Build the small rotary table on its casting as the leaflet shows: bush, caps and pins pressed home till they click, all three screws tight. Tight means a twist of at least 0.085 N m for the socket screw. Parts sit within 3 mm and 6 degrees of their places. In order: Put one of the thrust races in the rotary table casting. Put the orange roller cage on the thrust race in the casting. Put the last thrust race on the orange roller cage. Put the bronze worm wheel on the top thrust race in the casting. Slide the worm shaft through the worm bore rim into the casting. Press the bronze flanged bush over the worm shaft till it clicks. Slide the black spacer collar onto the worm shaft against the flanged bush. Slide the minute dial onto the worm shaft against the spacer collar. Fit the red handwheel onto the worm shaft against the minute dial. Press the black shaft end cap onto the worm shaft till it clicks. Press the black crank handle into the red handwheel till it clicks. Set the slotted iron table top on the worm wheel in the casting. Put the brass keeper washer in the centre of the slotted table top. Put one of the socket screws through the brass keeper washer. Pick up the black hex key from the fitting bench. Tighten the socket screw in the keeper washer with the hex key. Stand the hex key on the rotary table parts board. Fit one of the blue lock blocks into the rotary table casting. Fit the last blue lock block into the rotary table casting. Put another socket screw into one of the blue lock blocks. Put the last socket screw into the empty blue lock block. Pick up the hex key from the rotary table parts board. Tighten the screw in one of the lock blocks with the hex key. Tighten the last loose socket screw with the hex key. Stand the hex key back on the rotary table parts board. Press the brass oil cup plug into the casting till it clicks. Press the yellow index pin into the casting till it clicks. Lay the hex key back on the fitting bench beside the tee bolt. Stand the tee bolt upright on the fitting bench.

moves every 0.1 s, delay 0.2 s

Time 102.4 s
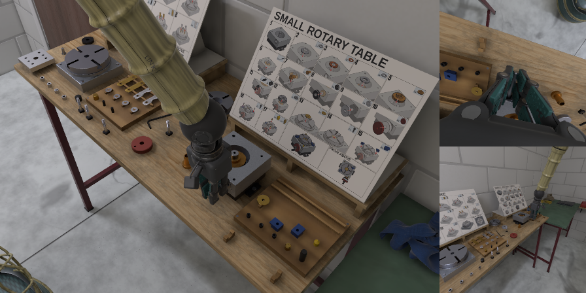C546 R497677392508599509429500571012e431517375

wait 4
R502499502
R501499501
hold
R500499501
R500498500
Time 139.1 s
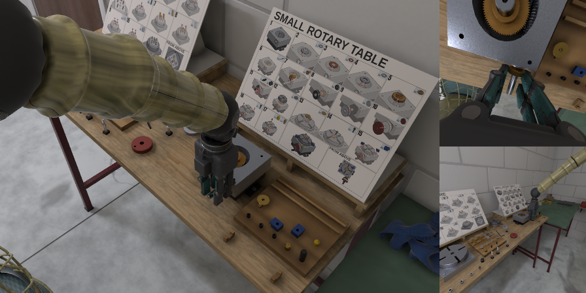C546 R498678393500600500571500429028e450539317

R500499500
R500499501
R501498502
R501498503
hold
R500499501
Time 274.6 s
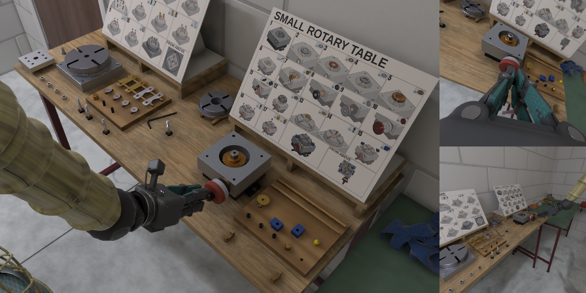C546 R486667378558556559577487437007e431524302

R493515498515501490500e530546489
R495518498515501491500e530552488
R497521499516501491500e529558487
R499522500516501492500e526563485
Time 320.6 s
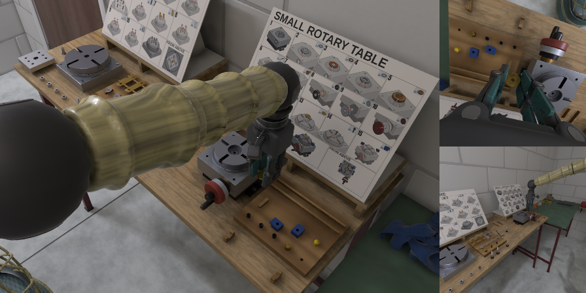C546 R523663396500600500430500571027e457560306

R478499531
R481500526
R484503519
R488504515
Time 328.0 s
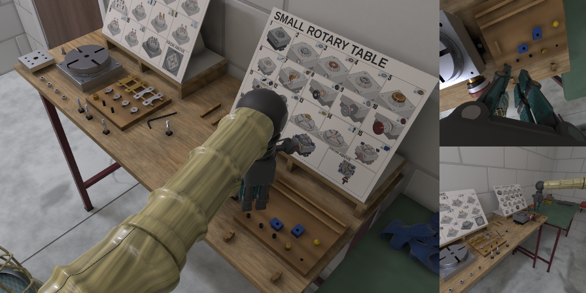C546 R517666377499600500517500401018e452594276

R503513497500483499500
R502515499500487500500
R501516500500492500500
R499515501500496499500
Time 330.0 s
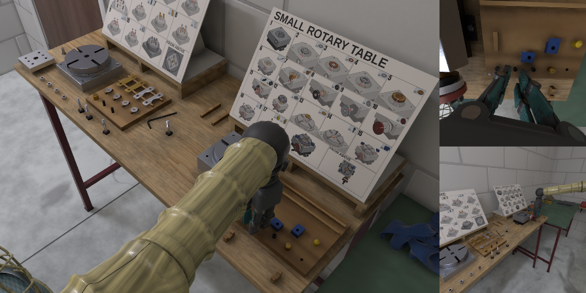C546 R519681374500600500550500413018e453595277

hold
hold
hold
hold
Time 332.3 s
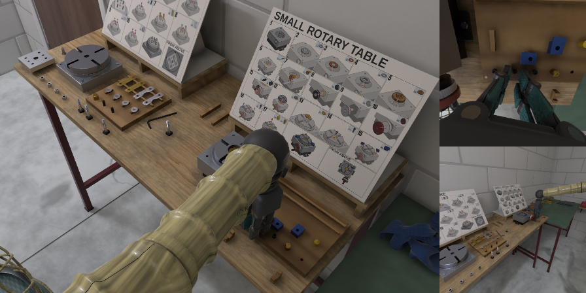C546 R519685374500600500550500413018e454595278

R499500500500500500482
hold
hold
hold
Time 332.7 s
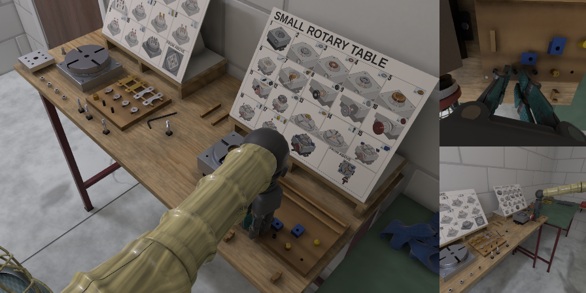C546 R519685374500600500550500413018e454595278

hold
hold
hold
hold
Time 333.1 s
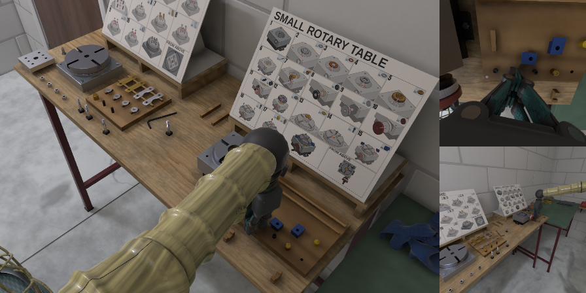C546 R519684374500600500550500413000e454595278

hold
hold
hold
hold
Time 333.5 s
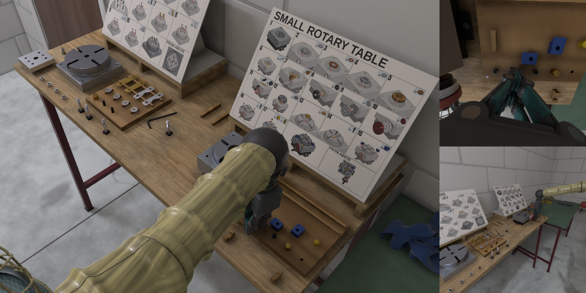C546 R519684374500600500550500413000e454595278

R499499500
R499498501
R499496501
R499493501
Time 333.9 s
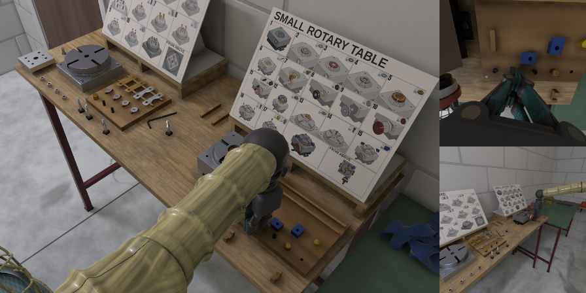C546 R519684374500600500550500413000e454595278

R499491500
R499490500
R498489501
R498486502
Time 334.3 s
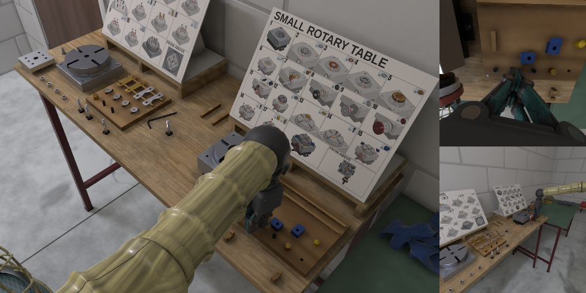C546 R519682374500600500550501413000e453595278

R499485501
R499486501
R498491501e499504498
hold
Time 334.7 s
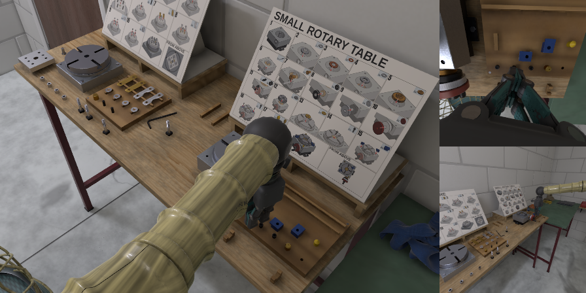C546 R520677374500600501550501413000e453595276

hold
hold
hold
hold
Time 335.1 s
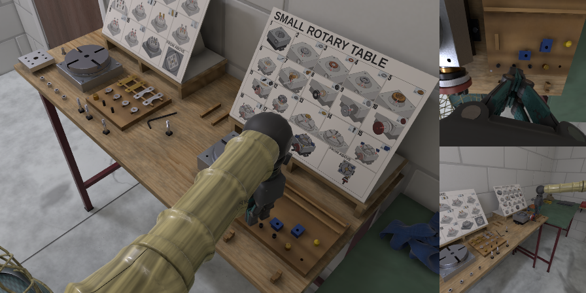C546 R519675374500600500550501413000e452596276

hold
hold
hold
R499500500500500500518
hold
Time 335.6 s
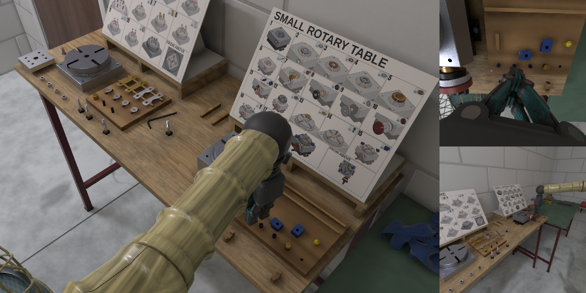C546 R519675374500600500550500413000e453596276

hold
hold
hold
hold
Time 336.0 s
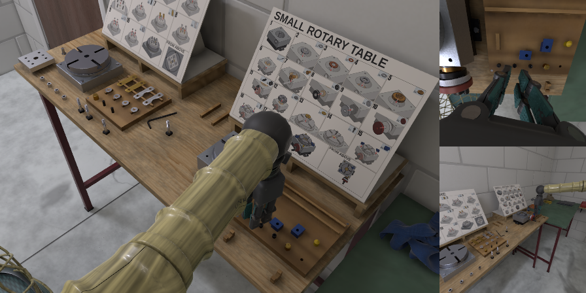C546 R519675374500600500550500413018e452596276

hold
R500500500
hold
R500500500
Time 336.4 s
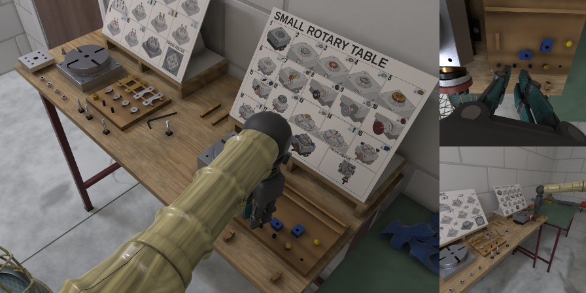C546 R519675374500600500550500413018e452596276

hold
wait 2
R499501501
R499503501
R499507501
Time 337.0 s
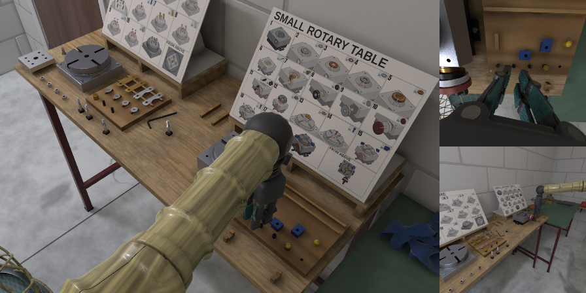C546 R520675374500600500550500413018e453596276

R499511501
R499513500
R499514500
R499513501
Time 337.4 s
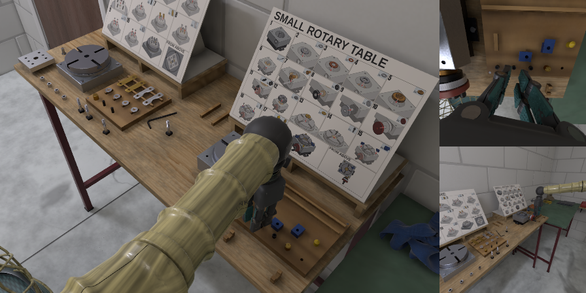C546 R520678374500600500550500413018e453595277

R498512501
R498508500
R499504500
R499502501
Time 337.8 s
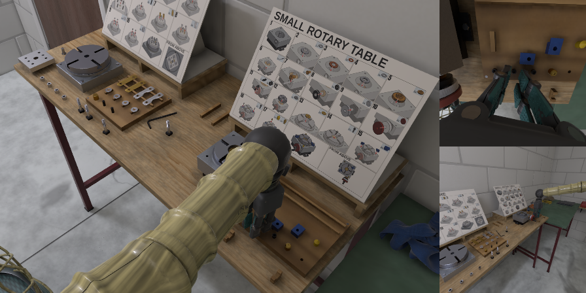C546 R520684374499600500550500413018e454595278

hold
hold
hold
hold
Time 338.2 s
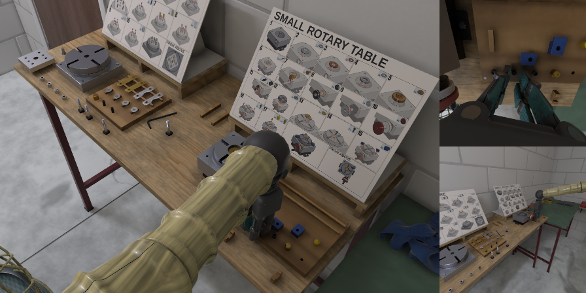C546 R520686374500600500550500413018e454595279

hold
R499499501
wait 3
R499500500
hold
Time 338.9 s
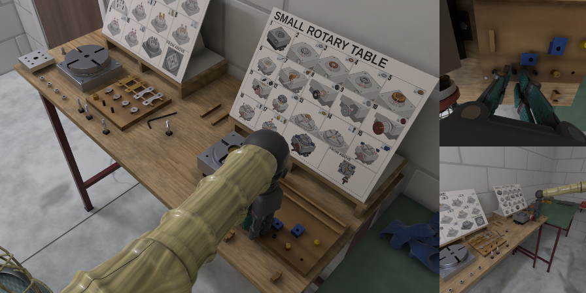C546 R519686374500600500550500413018e454595279

hold
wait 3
R499501501
hold
hold
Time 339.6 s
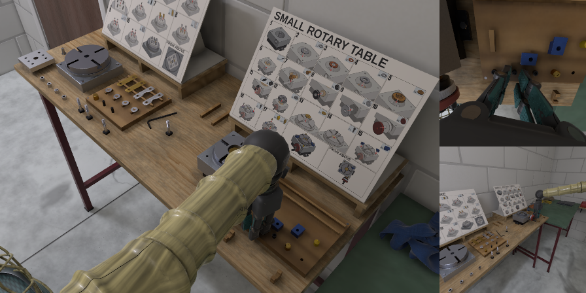C546 R519686374500600500550500413018e454595279

hold
R498499500500500500482
hold
hold
hold
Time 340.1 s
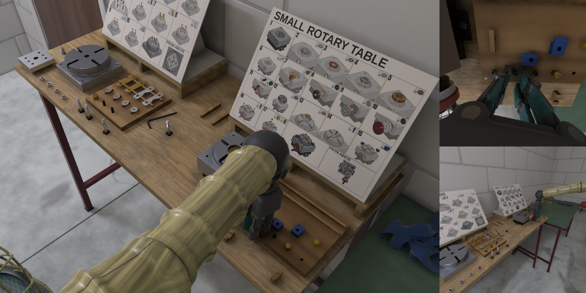C546 R519686374499600500550501413018e454595279

hold
hold
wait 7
R499498500
R499497500
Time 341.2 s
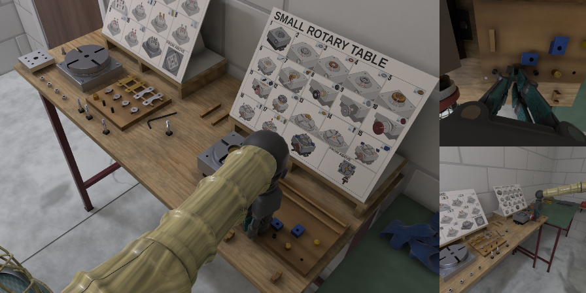C546 R519686374499600500550501413009e454595279

R499495501
R500494501
R499492501
R499491500
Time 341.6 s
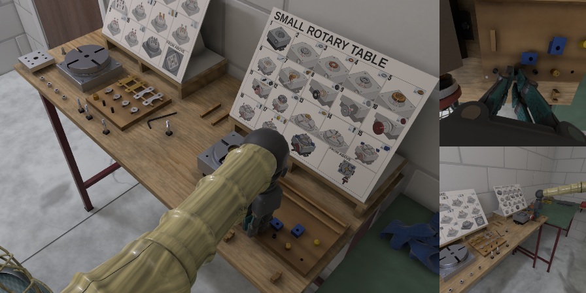C546 R519684374500600500550501413009e454595278

R499489500
R499487500
R499486501
R499487500
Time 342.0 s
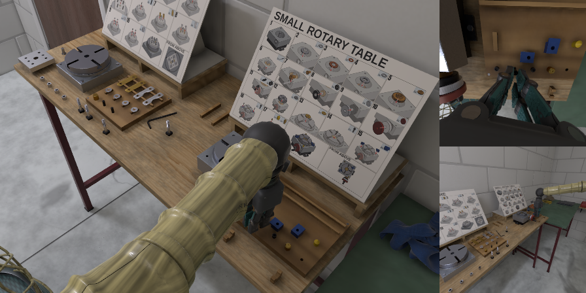C546 R519680374500600501550501413009e453595277

R499492500
hold
hold
hold
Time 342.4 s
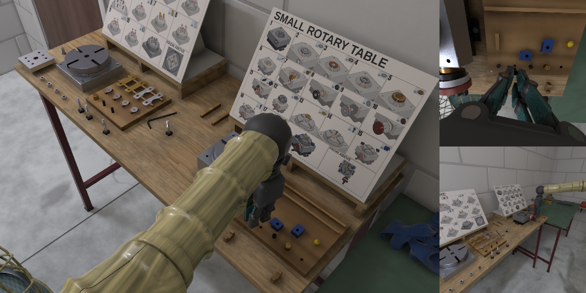C546 R519676374500600500550501413009e453595276

hold
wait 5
R499495501
R499489501
R499480501
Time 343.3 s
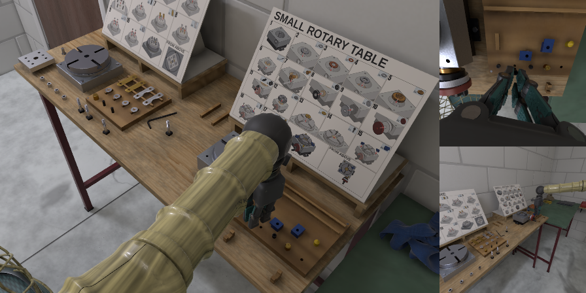C546 R519676374499600500550501413009e453595276

R498472502e499501498
R496469508499499500500
R494472515
R491481527499498500500
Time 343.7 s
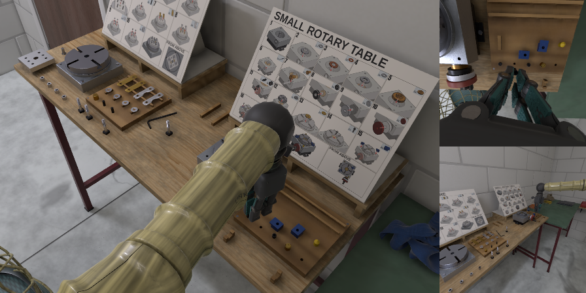C546 R519668374500600501550501413009e452596275

R487491536500497500500
R485496541500496500500
R485497542501496500500
R486498542501496499500e509483529
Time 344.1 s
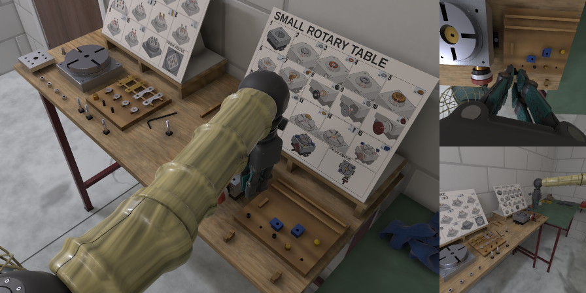C546 R516660384499600499553500415009e455583284

R487499542501496499500
R488500540501496500500
R489502536501497500500
R491506524
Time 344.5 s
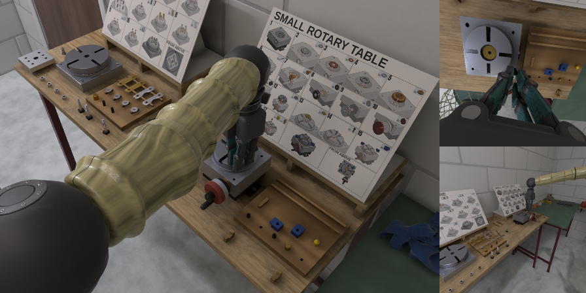C546 R510659402500600499558499418009e459571299

R494509512
R498510502
R499509499501500501500
R498505501
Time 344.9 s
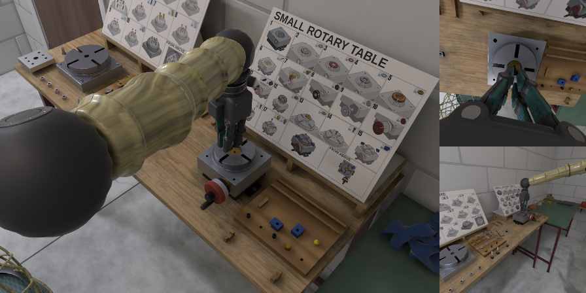C546 R505660415501600499560499420009e461567309

R497502502
Re501505499
hold
hold
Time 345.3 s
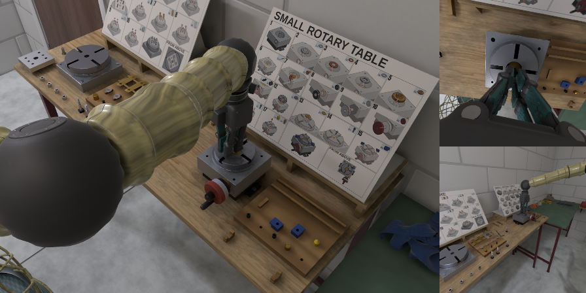C546 R505664414499600500560501420009e461567309

R501500498
R502501497
hold
hold
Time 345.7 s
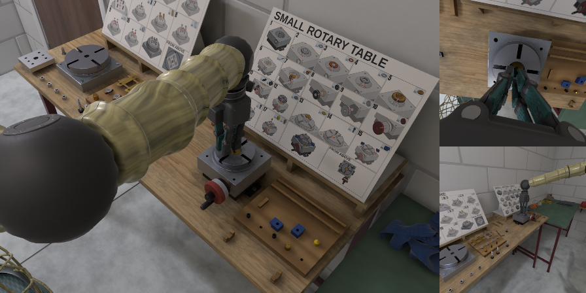C546 R505663415500600500560500420009e461568309

hold
hold
R498499502
R499500502
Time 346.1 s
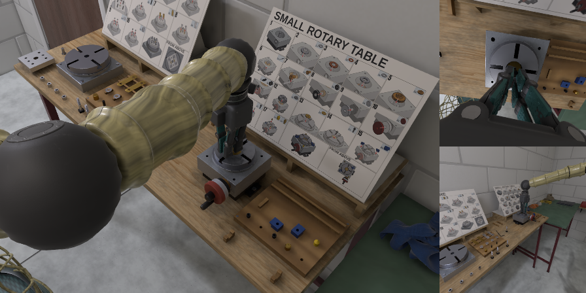C546 R505664414499600500560500420009e461569308

R500501502
R499500501
R498499501
hold
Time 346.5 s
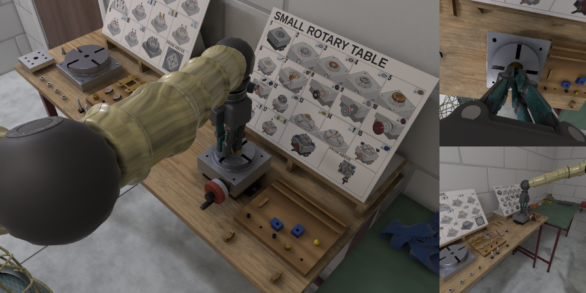C546 R505664415499600500560500420009e462568309

hold
hold
hold
R499499501
hold
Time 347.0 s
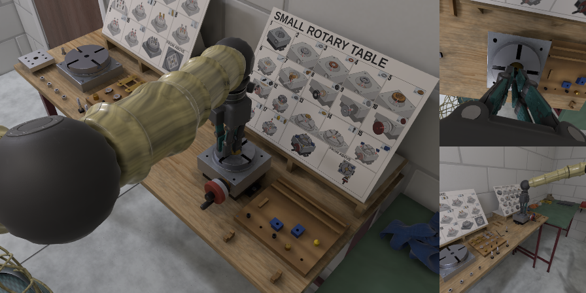C546 R505664415500600500560500420009e462568309

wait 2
R500499500
R500500499
hold
R500500500
hold
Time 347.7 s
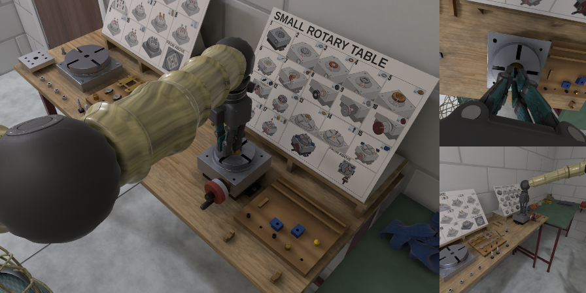C546 R505664415500600500560500420009e462568309

hold
hold
hold
R499500500
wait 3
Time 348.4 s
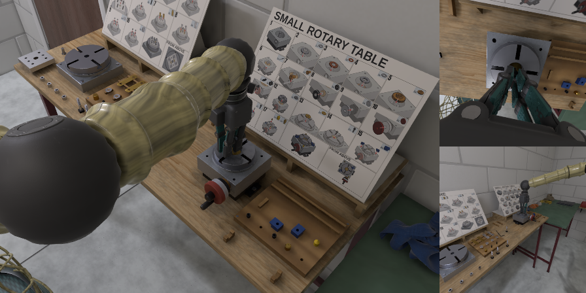C546 R505664415500600500560500420009e462568309

hold
R499500500
hold
R499501500
R499501500
R499501500
R499501500
R499501500
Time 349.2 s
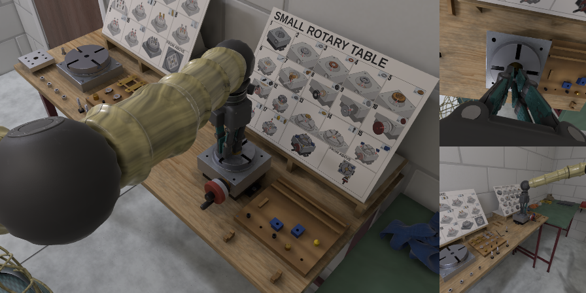C546 R505665415500600500560500420009e462569309

hold
R500500501
hold
hold
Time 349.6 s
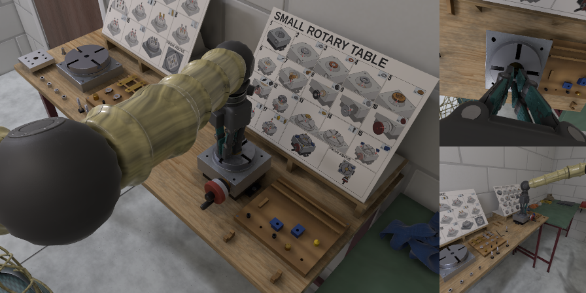C546 R505665415500600500560500420009e462569309

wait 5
R499500500
R499501500
R499501500
hold
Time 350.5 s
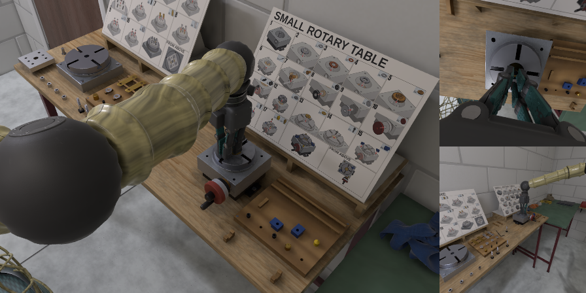C546 R505666415500600500560500420009e462569309

hold
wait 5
R499499500500500500521
hold
R499498501
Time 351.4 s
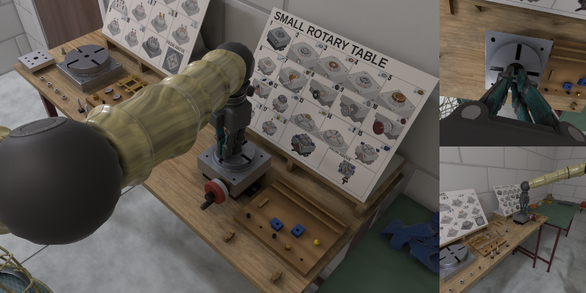C546 R505666415500600500560500420010e462569309

hold
hold
hold
hold
hold
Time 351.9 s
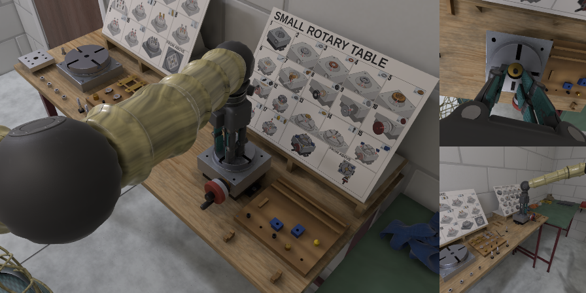C546 R505666415499600500560500420030e462569309

R499500500
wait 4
R499497501500501500482
R499495501500503500500
R498491501500507500500
R497488502500510500500
R496486504500513500500
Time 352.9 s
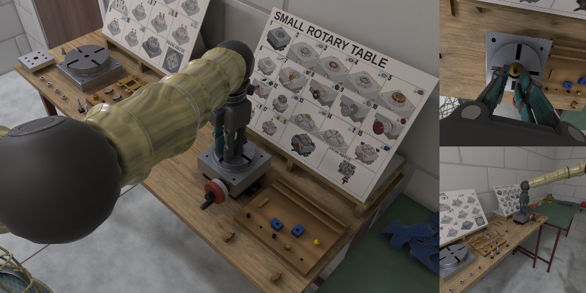C546 R505665415499600500558500419014e462568309

R495487505500516500500
R493490507499518500500e499493505
R491494509499519500500
R491498510500519500500
